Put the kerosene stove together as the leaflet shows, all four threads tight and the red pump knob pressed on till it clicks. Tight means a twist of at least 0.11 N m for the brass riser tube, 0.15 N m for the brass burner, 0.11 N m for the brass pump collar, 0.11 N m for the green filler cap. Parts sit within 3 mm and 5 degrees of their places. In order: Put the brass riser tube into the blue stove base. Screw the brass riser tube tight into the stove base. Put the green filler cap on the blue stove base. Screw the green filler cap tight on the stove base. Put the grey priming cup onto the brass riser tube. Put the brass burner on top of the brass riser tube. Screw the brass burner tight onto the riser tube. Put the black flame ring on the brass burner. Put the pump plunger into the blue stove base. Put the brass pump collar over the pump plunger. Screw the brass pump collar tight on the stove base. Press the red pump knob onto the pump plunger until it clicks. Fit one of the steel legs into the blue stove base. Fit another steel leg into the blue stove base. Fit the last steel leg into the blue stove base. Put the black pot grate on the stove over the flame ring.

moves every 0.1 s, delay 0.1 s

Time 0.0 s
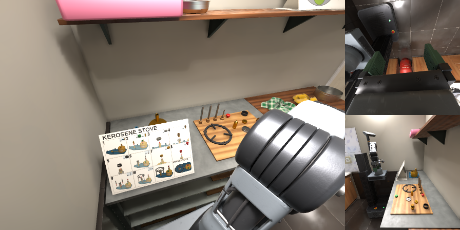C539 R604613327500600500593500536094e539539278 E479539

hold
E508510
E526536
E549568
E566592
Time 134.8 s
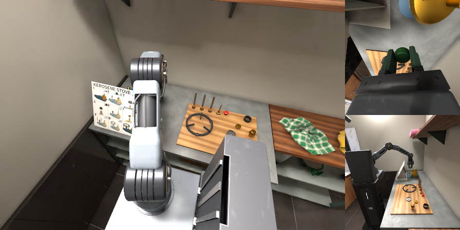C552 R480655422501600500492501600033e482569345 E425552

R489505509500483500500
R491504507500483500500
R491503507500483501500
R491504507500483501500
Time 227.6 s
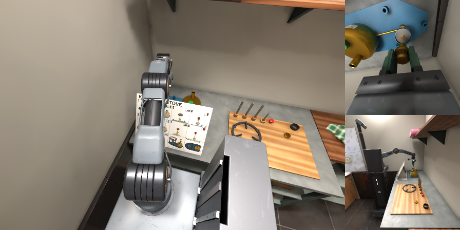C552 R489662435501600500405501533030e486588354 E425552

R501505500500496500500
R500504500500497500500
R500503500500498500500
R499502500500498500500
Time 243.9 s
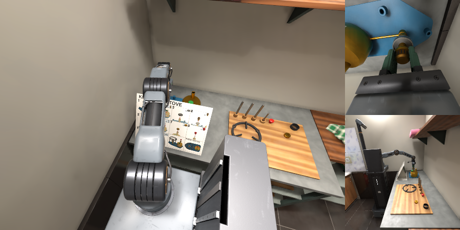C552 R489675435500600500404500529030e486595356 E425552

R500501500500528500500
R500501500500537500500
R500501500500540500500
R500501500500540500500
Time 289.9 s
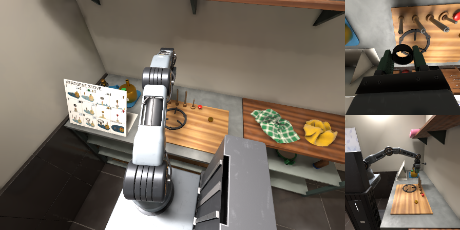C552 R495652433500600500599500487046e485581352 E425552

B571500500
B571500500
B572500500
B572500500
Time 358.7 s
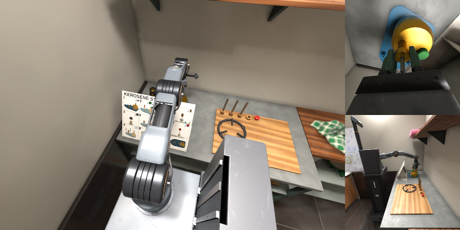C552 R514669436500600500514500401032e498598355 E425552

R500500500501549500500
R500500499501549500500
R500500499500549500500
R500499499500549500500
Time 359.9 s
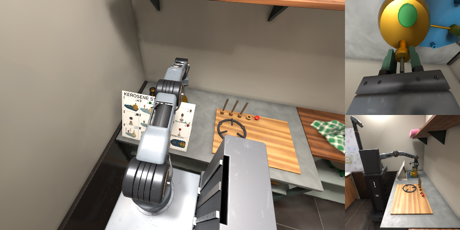C552 R514669436501600501400501498032e498597355 E425552

hold
hold
R500500498500500500515
hold
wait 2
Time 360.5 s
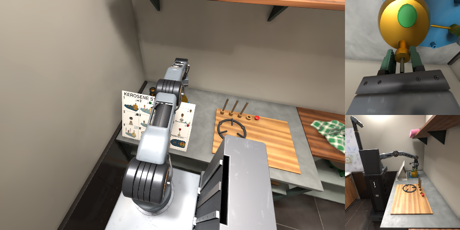C552 R514669435501600501400501498045e498597355 E425552

hold
hold
hold
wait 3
R500500500500492500500
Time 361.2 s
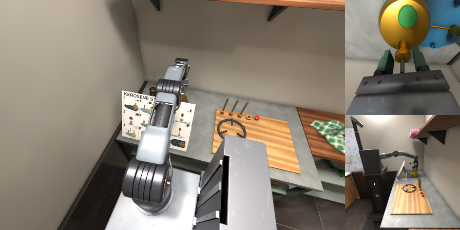C552 R514669435501600501400501498047e498597355 E425552

R500500500500482500500
R500500500499469500500
R500500499499458500500
R500500499500452500500
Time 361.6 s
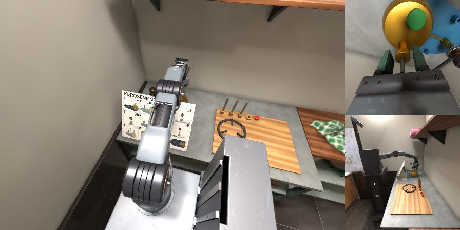C552 R514669435500600500411500455047e498597355 E425552

R500500500500451500500
R500500501500451500500
R500500501500451500500
R500500500500452500500
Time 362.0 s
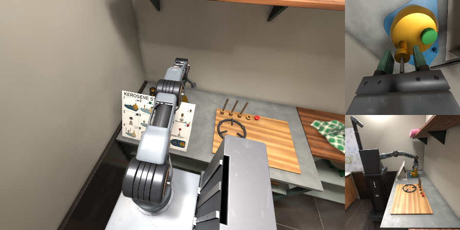C552 R515669435500600500465500406047e498597355 E425552

R500500499500451500500
R500500500500451500500
R500499500500451500500
R500499500500452500500
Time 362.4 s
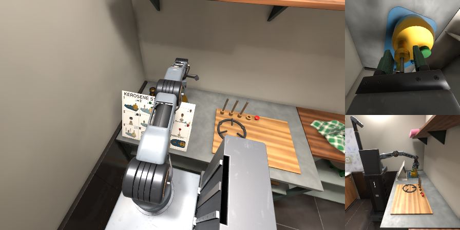C552 R515669436500600501537501407047e498597355 E425552

R500500500500452500500
R500500500500451500500
R500500499500452499500
R499500499500452499500
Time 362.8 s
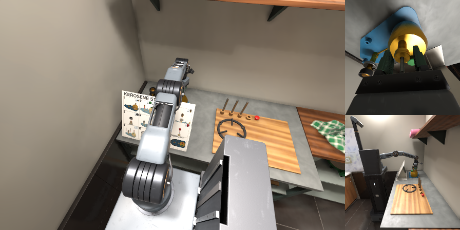C552 R515669436500600501590500456047e498597355 E425552

R499500500499451500500
R500500501499451500500
R501500500500451500500
R500500499500452500500
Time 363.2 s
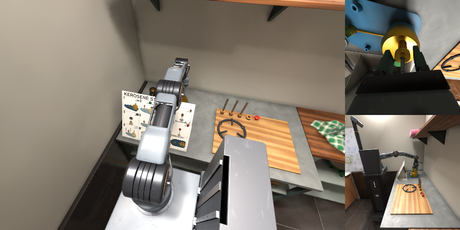C552 R515669436500600500596500529047e498598355 E425552

R500499500500452500500
R500500500500451500500
R500500500500451500500
R499500500500452500500
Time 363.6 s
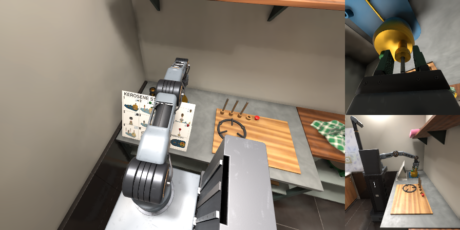C552 R514669436500600500551500586047e498598355 E425552

R499500500500452500500
R500500500500451500500
R500500500500451500500
R500500500500451500500
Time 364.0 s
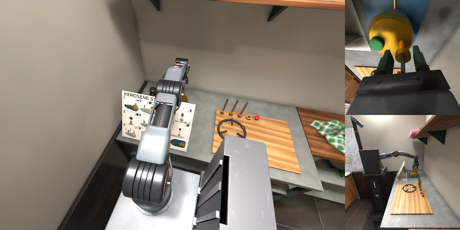C552 R514669436500600500480500598047e498598355 E425552

R499499500501452500500
R500499500501451500500
R500500500500453499500
R500501500500464499500
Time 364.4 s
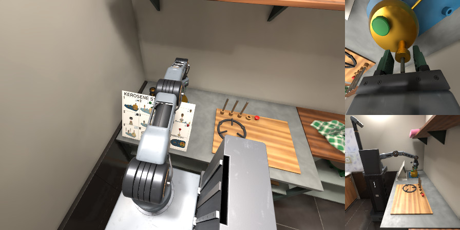C552 R514669436500600500420500560047e498597355 E425552

R500500500500478500500
R500500499500489500500
hold
R500500500
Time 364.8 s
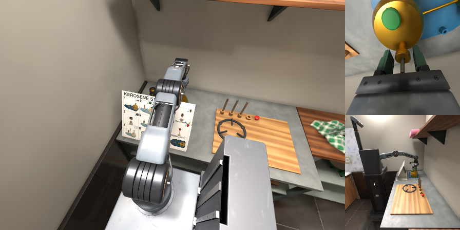C552 R514669435501600500409500541047e498597355 E425552

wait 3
R500500500500500500496
hold
hold
R500500500500500500496
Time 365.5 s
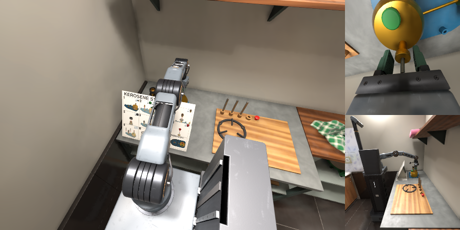C552 R514669435501600500409500542043e498597355 E425552

R500500500500500500496
R499500500500500500496
R499500500500500500496
R500499500500500500496
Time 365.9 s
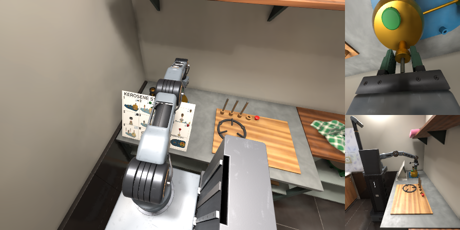C552 R514669435501600500409500542035e498597355 E425552

R500499500500500500496
R500499500500500500496
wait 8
R500499500500508500500
R500499500500517500500
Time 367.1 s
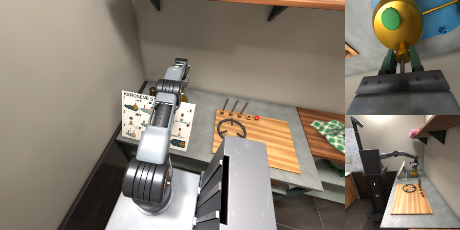C552 R514669435501600500410500543033e498597355 E425552

R500499500500531500500
R500499500500542500500
R500499500500547501500
R500499500500548501500
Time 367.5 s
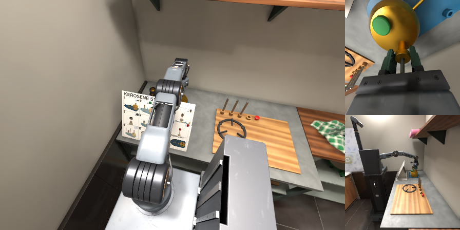C552 R514669435501600500443500582033e498598355 E425552

R500499500500549500500
R500499500500549500500
R501499499500548500500
R501499499500549500500
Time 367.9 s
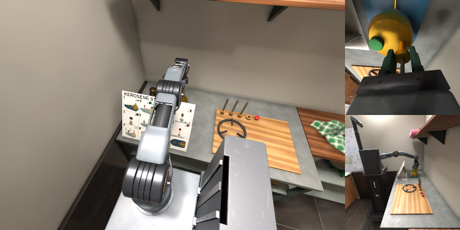C552 R514669436500600500513500599033e498598355 E425552

R501499499500549500500
R501499498500548500500
R501499498500549500500
R501499498500549500500
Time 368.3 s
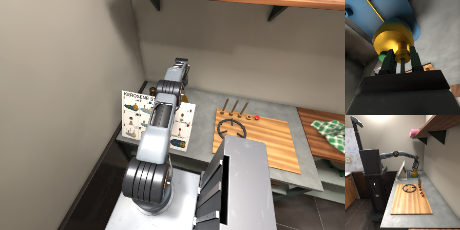C552 R514669436500600500576500565033e498598355 E425552

R501499498500549500500
R500499498500549500500
R500499498499548500500
R500499499500548501506
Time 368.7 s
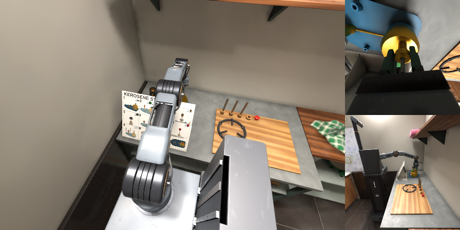C552 R515669436501600501600500496033e498598355 E425552

R500499500500549501500
R500499500500549500500
R500499500500549500500
R500499500500549500500
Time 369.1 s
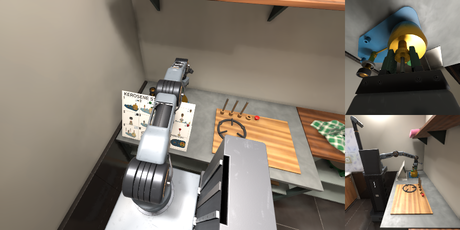C552 R515669436500600500571500430032e498598355 E425552

R501499500500549500500
R501499499500548500500
R501499499500549500500
R500499499500548500500
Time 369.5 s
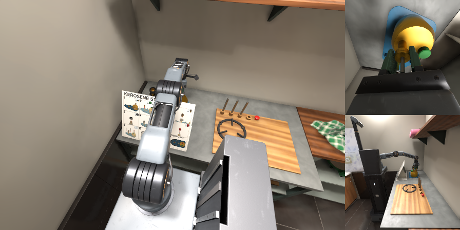C552 R515669435500600500505500400032e498598355 E425552

R500499499500549500500
R500498499500548500500
R500498499500549500500
R501498499501549500500
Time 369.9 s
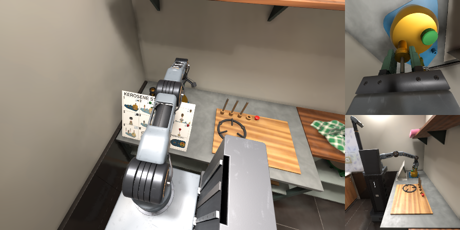C552 R514669435500600500436500423032e498598355 E425552

R501498499500549500500
R500498499500546500500
R501499499500536500500
R501499499500523500500
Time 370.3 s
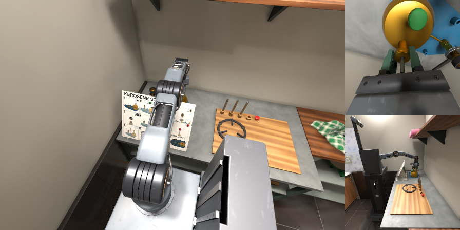C552 R514669436500600500402500482032e498598355 E425552

R501499499500511500500
R500499499500504500500
hold
hold
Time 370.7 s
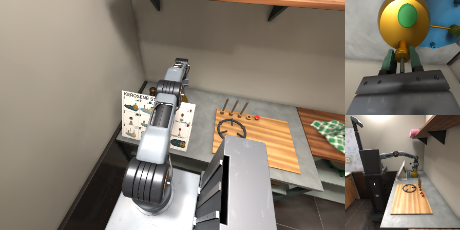C552 R514669436500600500400500498032e498598355 E425552

hold
R500499499500499500515
hold
hold
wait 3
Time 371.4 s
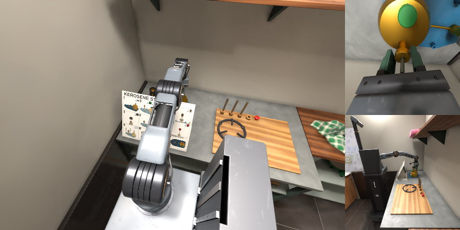C552 R514669436500600500400500498047e498598355 E425552

hold
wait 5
R500501500
hold
hold
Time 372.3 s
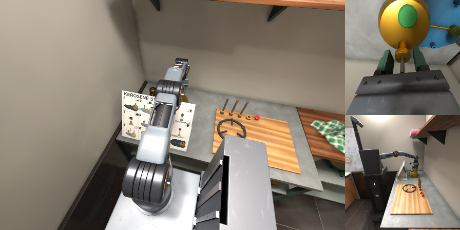C552 R514669436500600500400500497047e498598355 E425552

hold
R500500500500492500500
R500500500500482500500
R500500500500468500500
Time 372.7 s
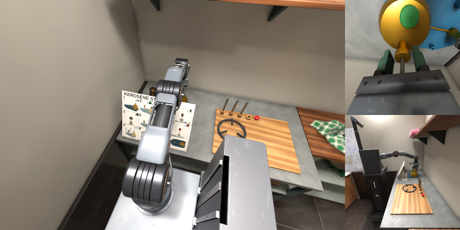C552 R514669436500600500401500484047e498598355 E425552

R500500499500456500500
R500500499500450500500
R500499500500449500500
R500500500500449500500
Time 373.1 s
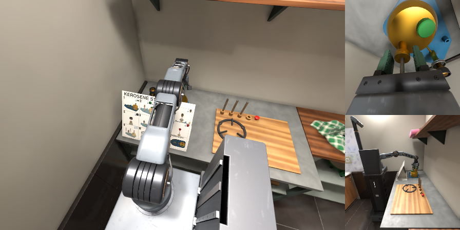C552 R515669435500600500436500423047e498598355 E425552

R500501500500449500500
R500500500500449500500
R499500500500449499500
R499499500500449499500
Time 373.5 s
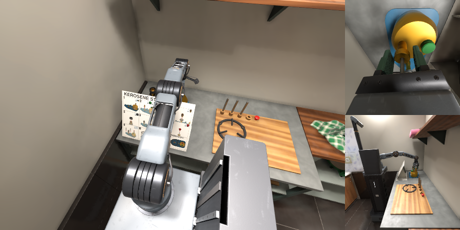C552 R515669436500600500508500400047e498598355 E425552

R499500499500449500500
R500500499500449500500
R500500500500451500500
R500499501499463500500
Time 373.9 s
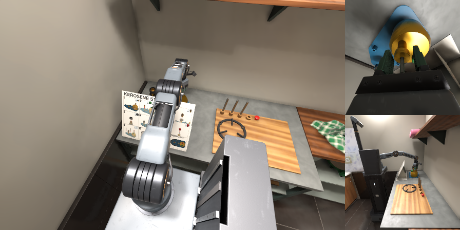C552 R514669436500600501575500434047e498597355 E425552

R500500500499476500500
R500500500500488500500
hold
hold
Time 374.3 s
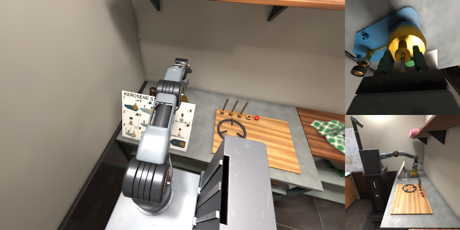C552 R514669436500600500588500453047e498598355 E425552

hold
R500500500500500500495
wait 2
R500500500500500500504
R500500500500500500504
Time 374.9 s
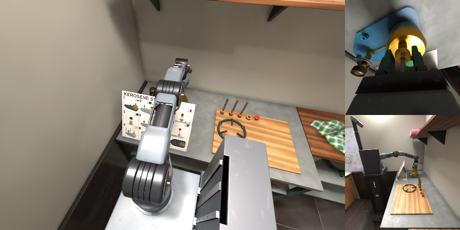C552 R514669436500600500588500453041e498598355 E425552

R500500500500500500504
R500500500500500500504
R500500500500500500504
R499500500500500500504
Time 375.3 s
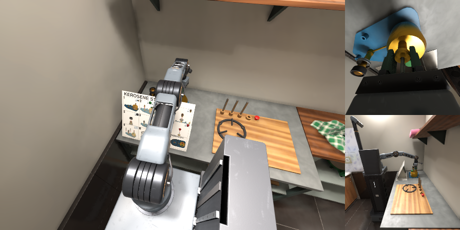C552 R514669436500600500588500453033e498598355 E425552

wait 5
R500500500500508500500
R500500500500518500500
R500500500500528500500
R499500500500537500500
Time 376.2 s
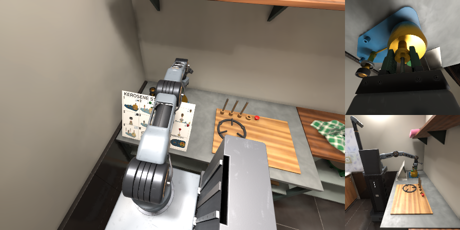C552 R515669436500600500578500437033e498598355 E425552

R500500500500540500500
R500500499500541500500
R500499499500541500500
R500499500500540500500
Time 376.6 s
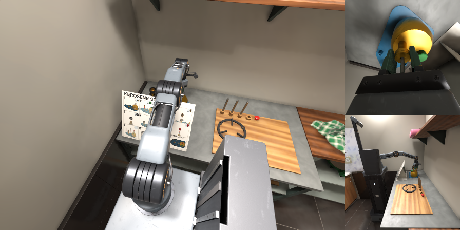C552 R515669436500600500528500404033e498598355 E425552

R500499500500531500500
R500499500500522500500
R500499500500512500500
hold
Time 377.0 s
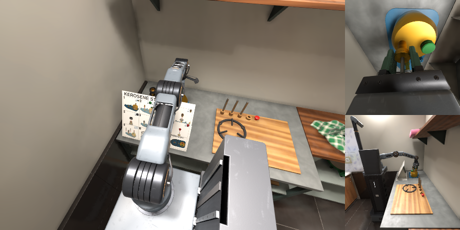C552 R514669436500600500486500401032e498599355 E425552

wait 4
R501499500
R501498500
hold
hold
R501498500501508500500
R501499500501516500500
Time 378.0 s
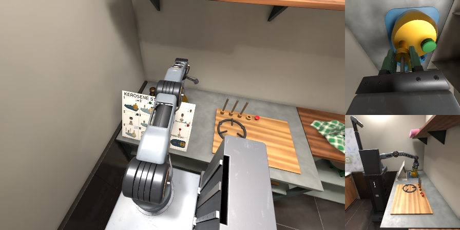C552 R515669436500600500484500401032e498598355 E425552

R501499500500521500500
R501499499500524500500
R500499499500523500500
R500498499500519500500
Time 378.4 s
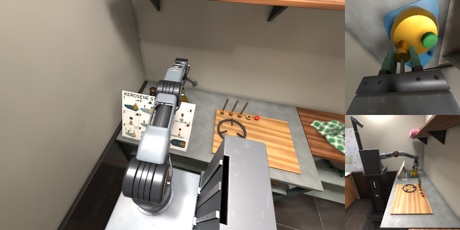C552 R514669435500600500454500411032e498598355 E425552

R500498499500512500500
hold
hold
hold
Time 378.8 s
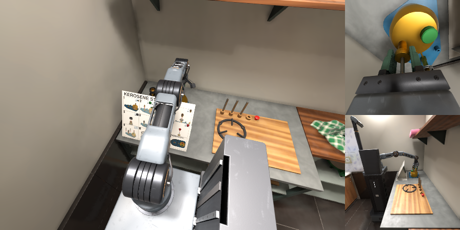C552 R514669435500600500443500418033e498598355 E425552

hold
R500499500500502500514
R500499500500501500513
R500499500500501500500
hold
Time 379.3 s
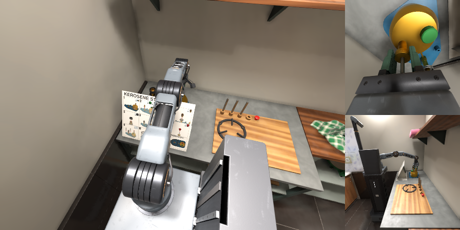C552 R515669436500600500442500418033e498598355 E425552

hold
hold
hold
hold
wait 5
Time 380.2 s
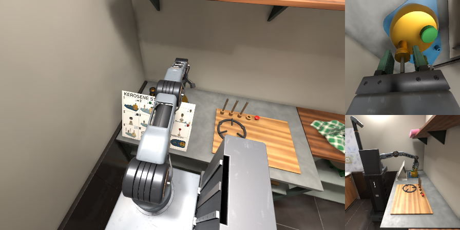C552 R515669436500600500442500419046e498598355 E425552

R499500499
hold
R500500500
hold
R500499500
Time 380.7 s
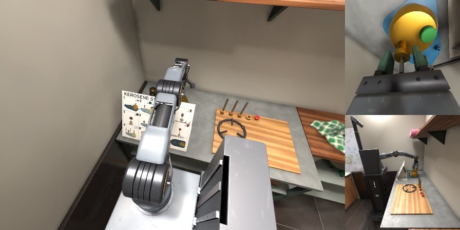C552 R514669435500600500442500419046e498598355 E425552

R500492500
R499485500
R499481500500496500500
R500480500500492500500
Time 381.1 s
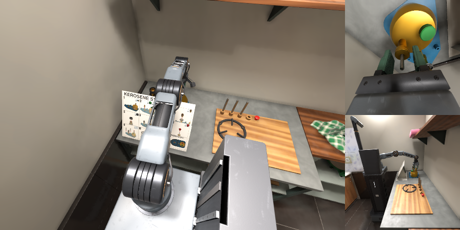C552 R514665435500600500443500418046e498595355 E425552

R501482500500488499500
R501484499499485499500
R501486499499483499500
R501488499500483499500
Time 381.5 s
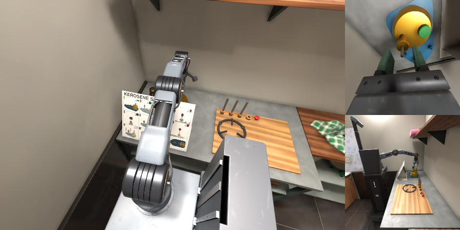C552 R515657435501600500460500408046e498592354 E425552

R502490499500483498500
R502493499500483498500
R502495500500483498500
R502494500500483499500
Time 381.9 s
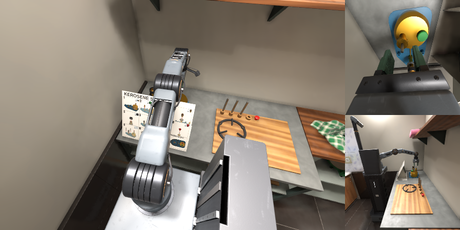C552 R515653435504600500485501401046e497589353 E425552

R503494499500483499500
R503495499500483498500
R503496499500483498500
R502496499500483498500
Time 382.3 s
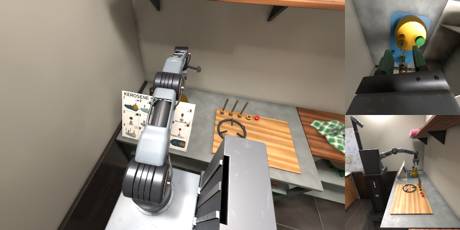C552 R517651435506600502512501401046e497586352 E425552

R502496499500483498500
R502495499500483499500
R502496500500484499500
R503496500501483498500
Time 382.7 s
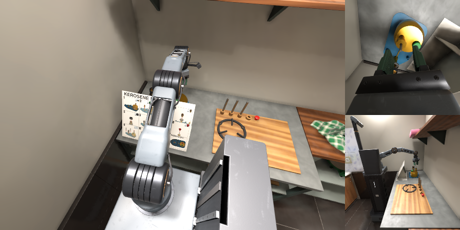C552 R518649435507600504537501407046e498583351 E425552

R502497500501483498500
R502497499501483499500
R502497499501483499500
R502498500501483499500
